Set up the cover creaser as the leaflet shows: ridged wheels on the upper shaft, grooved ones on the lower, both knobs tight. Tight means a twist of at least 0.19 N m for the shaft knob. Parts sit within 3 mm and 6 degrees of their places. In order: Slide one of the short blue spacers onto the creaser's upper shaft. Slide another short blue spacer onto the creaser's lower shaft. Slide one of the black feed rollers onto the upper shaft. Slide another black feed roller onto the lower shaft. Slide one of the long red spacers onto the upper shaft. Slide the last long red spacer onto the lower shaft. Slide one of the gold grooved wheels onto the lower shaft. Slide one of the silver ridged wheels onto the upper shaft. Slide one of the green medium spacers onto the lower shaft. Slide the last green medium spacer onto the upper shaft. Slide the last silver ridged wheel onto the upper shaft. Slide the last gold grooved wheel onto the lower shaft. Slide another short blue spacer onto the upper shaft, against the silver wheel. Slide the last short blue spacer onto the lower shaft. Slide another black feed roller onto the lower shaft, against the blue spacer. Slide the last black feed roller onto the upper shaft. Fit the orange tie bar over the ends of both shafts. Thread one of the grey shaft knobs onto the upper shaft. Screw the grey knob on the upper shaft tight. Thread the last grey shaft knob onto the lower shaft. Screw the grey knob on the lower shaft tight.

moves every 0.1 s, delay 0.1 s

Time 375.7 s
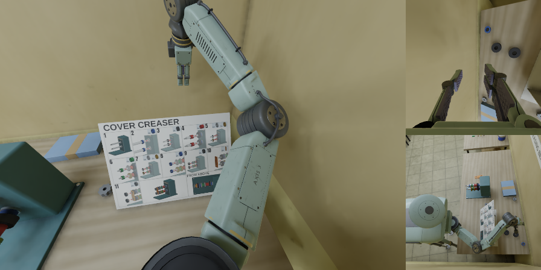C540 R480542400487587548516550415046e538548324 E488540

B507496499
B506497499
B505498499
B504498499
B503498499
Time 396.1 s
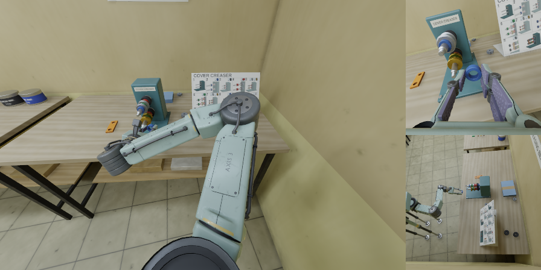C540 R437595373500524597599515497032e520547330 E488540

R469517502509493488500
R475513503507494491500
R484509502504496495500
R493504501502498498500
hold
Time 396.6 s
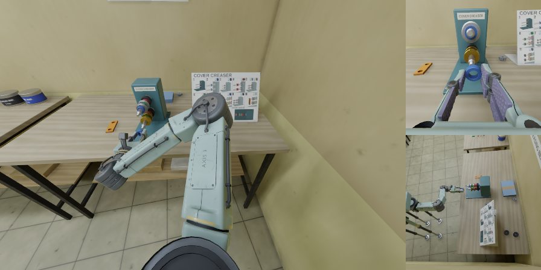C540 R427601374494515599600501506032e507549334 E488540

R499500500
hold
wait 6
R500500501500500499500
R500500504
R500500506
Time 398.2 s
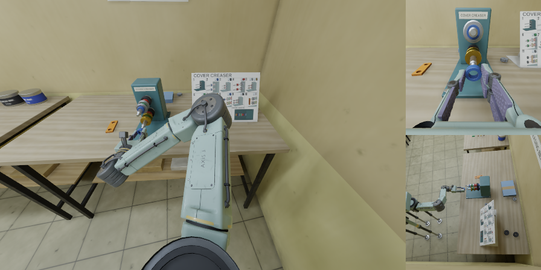C540 R426601378494514599600500506032e508549334 E488540

R500500506e504504501
R500500506
R500500506e504507502
R500500506
R500500506e504507501
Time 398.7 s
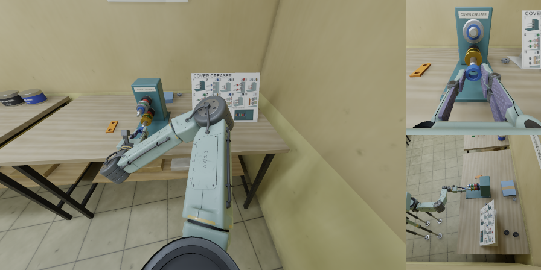C540 R426601381493514599600500507032e510552334 E488540

R500500506
R500500506
R499499506
R499500506
R499500506
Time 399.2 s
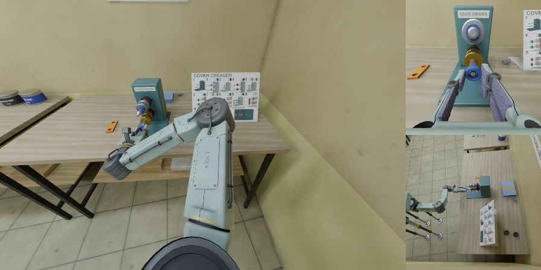C540 R426601384493514599600500507032e510553334 E488540

R500500507
R500500506
R500501506
R500501506
R500500507
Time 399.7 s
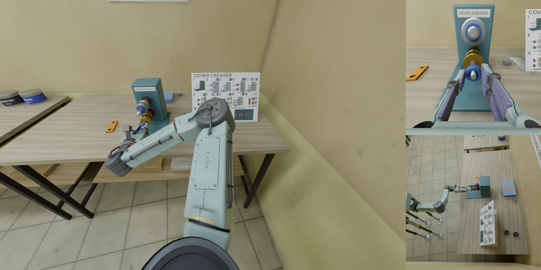C540 R426601387493514599600500507032e511553335 E488540

R500500506
R500500506
R500500506
R500500507
R500500506
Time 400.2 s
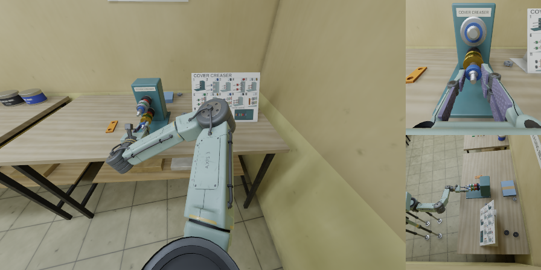C540 R425601390493514599600500507032e511553335 E488540

R500500506
R500500506
R500500507
R500500507
R500500506
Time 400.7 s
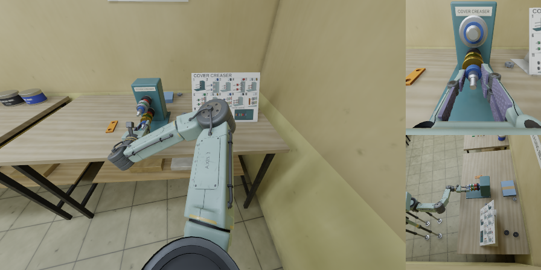C540 R425601394493514599600500507032e511554335 E488540

R500500506
R500500506
R500500506
R500500506
R500500506
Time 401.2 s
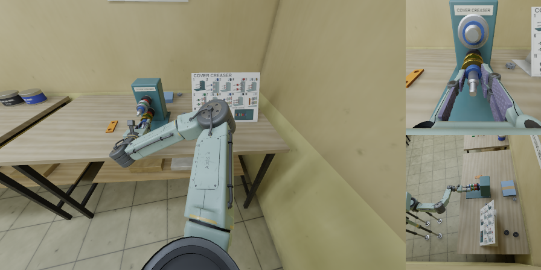C540 R425601396493514599600500507032e511554335 E488540

R500500505
R500500507
hold
R500501501
hold
hold
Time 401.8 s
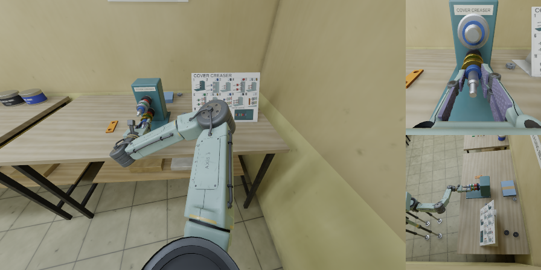C540 R425601396493514599600500507032e511554335 E488540

R500500501
hold
hold
R500500501500500500518
hold
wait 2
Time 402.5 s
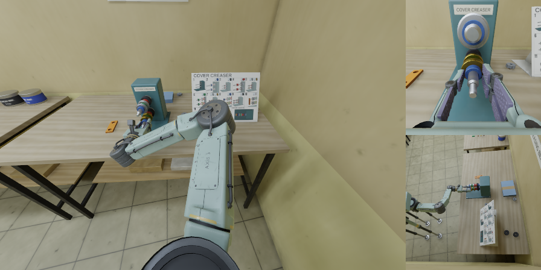C540 R425601397493514599600500507048e511554335 E488540

hold
hold
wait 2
R501499492
R501499483
R502500473
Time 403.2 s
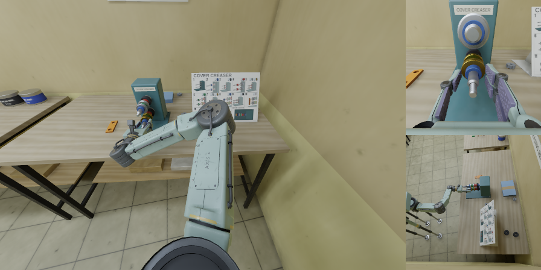C540 R425601393493514599600500507050e511554335 E488540

R503501467
R503501463
R502501463
R501500471e491498500
R500500482500501500500
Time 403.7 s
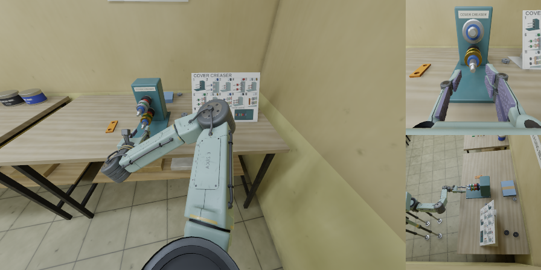C540 R427601376493514599600500507050e510554335 E488540

R500500491
hold
hold
hold
R502492499499502502500
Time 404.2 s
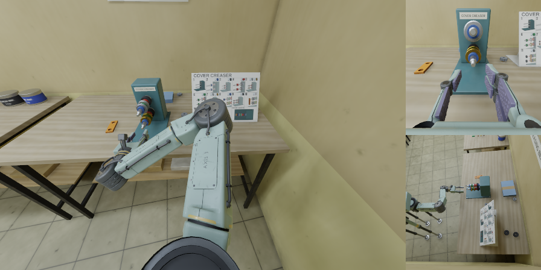C540 R427601374494514599600500506050e509553335 E488540

R505483497496503505500
R508473496493504508500
R509467496491505510505
R510468498490507511500
R509473500490507511504
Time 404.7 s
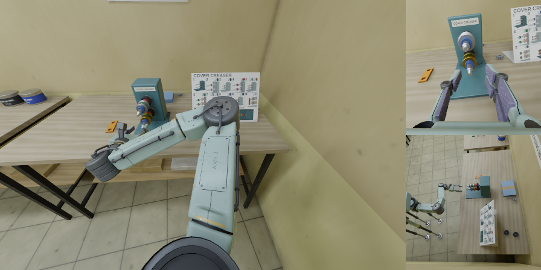C540 R430588372499526597599515497053e516550333 E488540

R508478504491507511500
R508480506491506512500
R508481507490506512500
R508481507490506511504
R508480506491507511500
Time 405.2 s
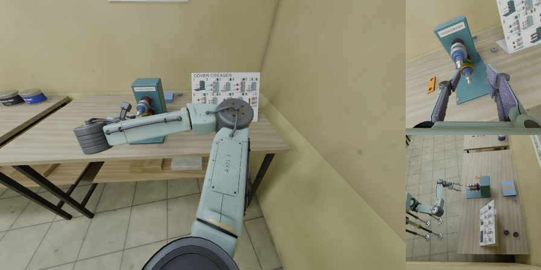C540 R434577375502543590593532482054e523552332 E488540

R508481505491507511506e505500498
R507481505490507512500
R507480506490506511500
R508481506490506511500e506494496
R509481506491507511504e508486493
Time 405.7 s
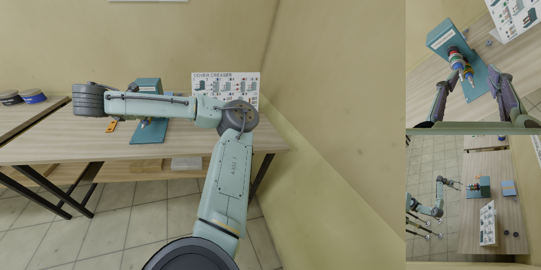C540 R438568378502559581582545465060e525552331 E488540

R509480506491507512500
R508481505490506512503
R508482506490506511500
R507482506490507511500e500498499
R506482505491507511500
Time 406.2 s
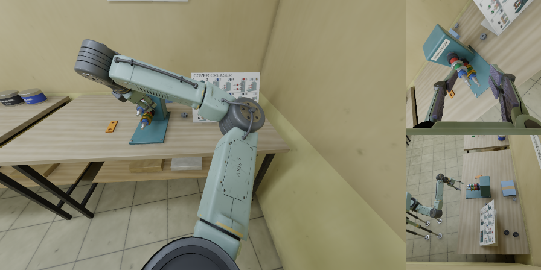C540 R443558381498572569566553447066e526550329 E488540

R507481505491506511505
R507481505490506511500
R507482505490506511504e500492497
R507481506491507511500
R508479506491507512500
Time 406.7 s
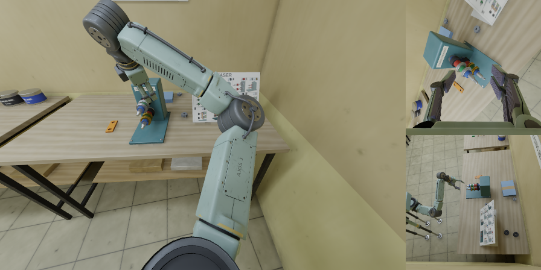C540 R447547384489583555546554430073e526547329 E488540

R507481506490506512500
R507482506491506511500
R505486504493505508500
R502491502496503505505
R500496502
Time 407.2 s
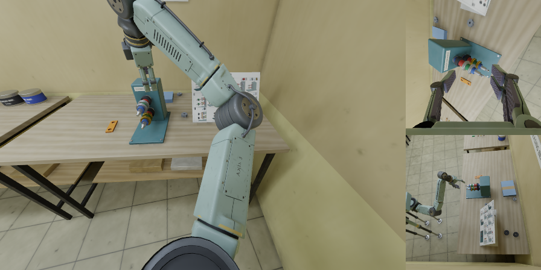C540 R449540386480587546533550420073e523546329 E488540

R500499501
R500500500500500500500
hold
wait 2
B502499499
R500500500500500500503 B507498498
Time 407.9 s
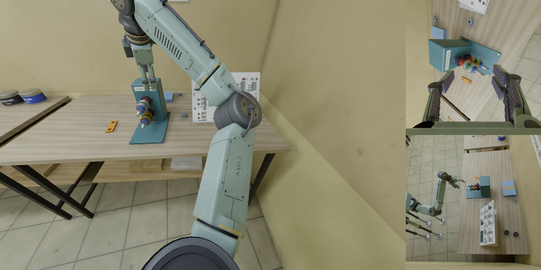C540 R449539386480587545533550420078e523546329 E488540

B514495495
R501501502500500500497 B523492492
R501501502 B531490489
B539487487
B545485484
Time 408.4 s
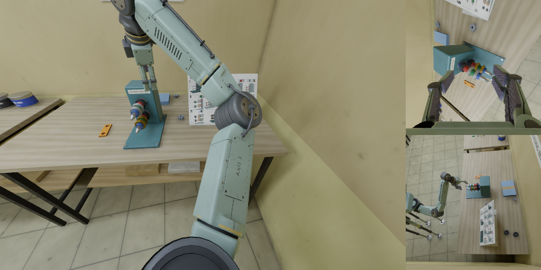C540 R449539386480587546533550420076e524546331 E488540

B551483482
B556481480
B562479479
B566477477
B568476476
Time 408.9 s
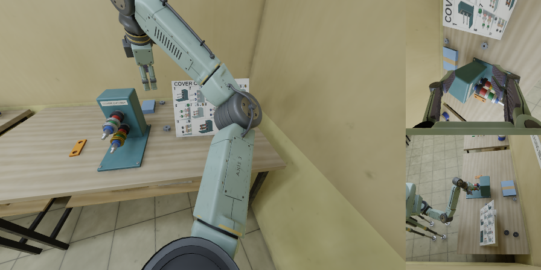C540 R449539386480587546533550420076e525546332 E488540

B571475475
B571475475
B571475475
B571475475
B569476476
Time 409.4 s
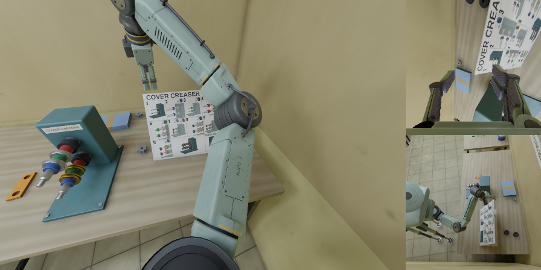C540 R449539386480587546533550420076e525546333 E488540

B565478477
B561479479
B558480480
B554482481
B547484483
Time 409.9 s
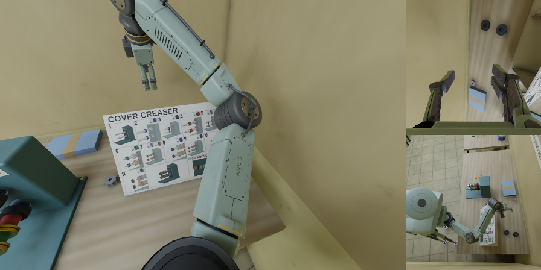C540 R449540386480587545533550420076e523545328 E488540

B541486485
B533489489
B526492491
B518494494
B510497497
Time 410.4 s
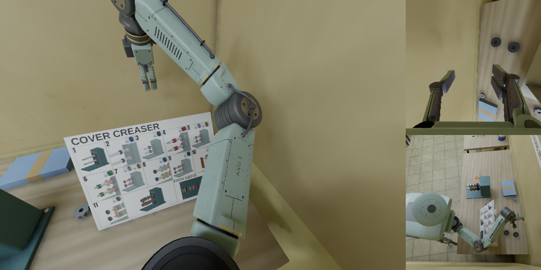C540 R449539386480587545533550420076e524546329 E488540

hold
hold
hold
hold
hold
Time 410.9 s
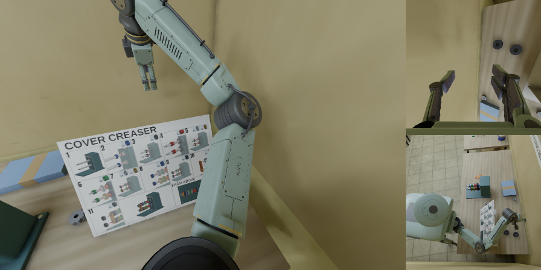C540 R449539386480587546533550420076e523546329 E488540

hold
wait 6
R500501500
R498504500499499499500
R494512501498498498500e498498500
R489521503496496496500e497497500
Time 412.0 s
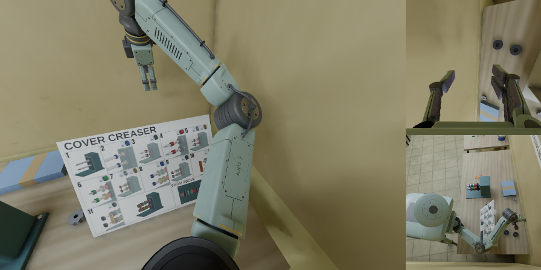C540 R448542386480588544534548420076e523546329 E488540

R486530503494495495500e495496500
R484539503493494494500e493496500
R485547504491494493500e493496500
R488553505490494493500e492495500
R492556505489495493500e493494500
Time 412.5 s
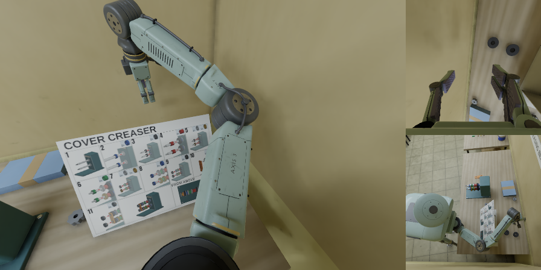C540 R441560388486594532546534418076e520543329 E488540

R497560505488497494500e493495500
R503558506488498495500e493494499
R510558507489500495500e494495499
R515552508491501496500e495495499
R519548508492502497500e496495498
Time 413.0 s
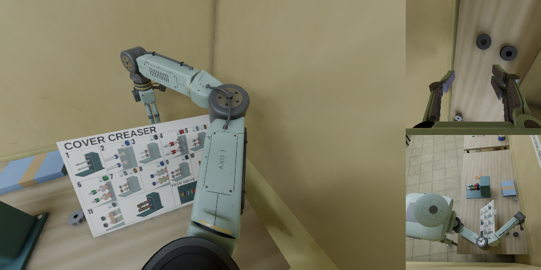C540 R442590391496599512551512415076e516541329 E488540

R522543509493504498500e496495498
R523536510494505499500e497495498
R521528509496504499500e498496499
R520522508497504499500e498497499
R515515506498503499500
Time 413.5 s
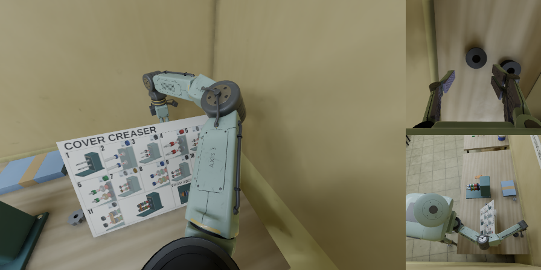C540 R454610396499600501545501411076e514539328 E488540

R510508503e499498499
R504504501
hold
hold
R500500500
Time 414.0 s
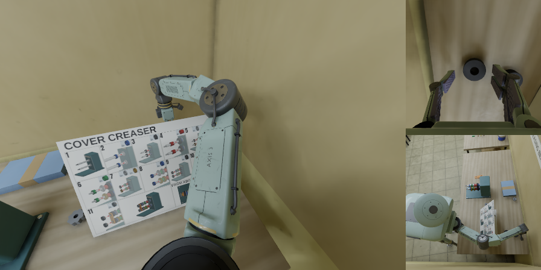C540 R457612397500600500544500410076e514538328 E488540

R500500500500501500500
hold
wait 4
Re497495498
Re492489496
Re489485494
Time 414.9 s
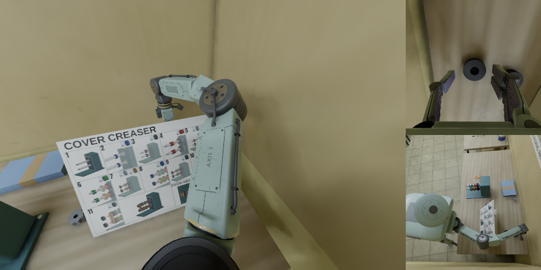C540 R457612397500600500543500410076e512536327 E488540

Re489487494
hold
hold
hold
hold
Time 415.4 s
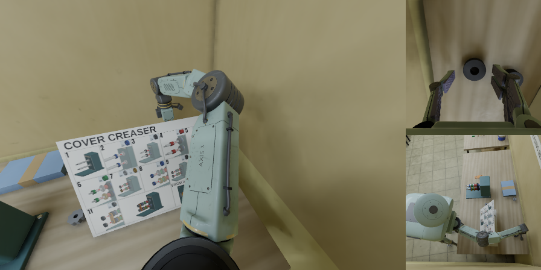C540 R457612397500600500543500410076e510533326 E488540

hold
R500501500
R500502500
R500503500
R500504500e499503499
R500504500
R500504500
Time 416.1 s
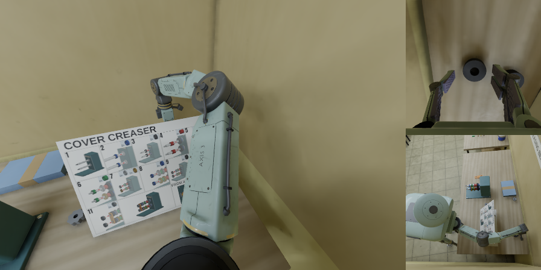C540 R457612397500600500543500410076e509533326 E488540

R500504500e500505500
R500506500
R500505500e500507500
R500504500
R500505500e500506500
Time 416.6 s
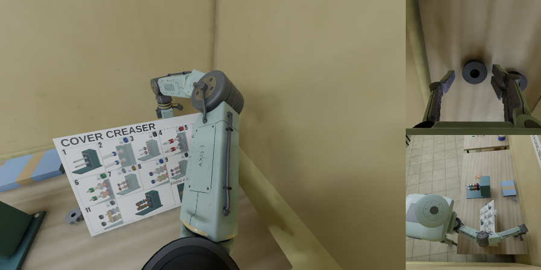C540 R457612397500600500543500410076e510533326 E488540

R500505500
R500505500e500505500
R500504500
R500504500e500505500
R500503500
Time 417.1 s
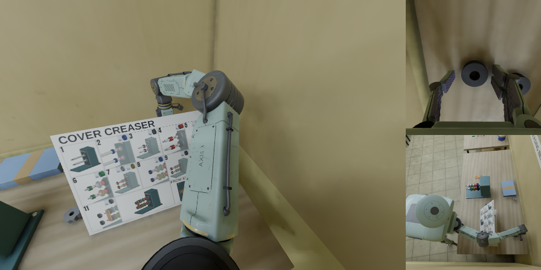C540 R457613397500600500543500410076e510533326 E488540

R500502500
R500501500
hold
hold
hold
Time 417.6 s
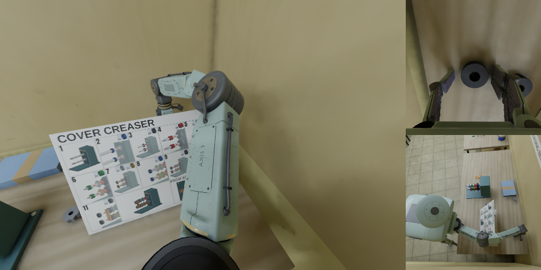C540 R457613397500600500543500410076e510533326 E488540

R500500500500500500466
hold
hold
hold
hold
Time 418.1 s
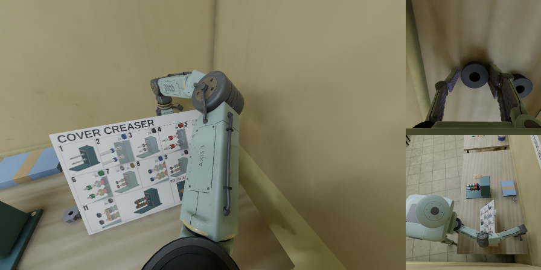C540 R457613397500600500543500410054e510533326 E488540

hold
hold
hold
hold
hold
